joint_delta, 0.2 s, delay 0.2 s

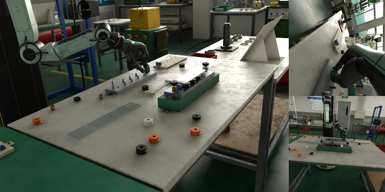R joints -40 -3 112 17 -59 -63, 452 370 41, 53 9 -84, -2 100 10, 1, tips 20 41 148, 22 68 150, 8 54 76, -14 52 67. Torso joints 655. Base. Camera 1359 -638 435, -63 69 -37, 75 65 -6

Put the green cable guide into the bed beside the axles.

R500500497501503499499t503518494i503483493m500500501r500500500 B500500500
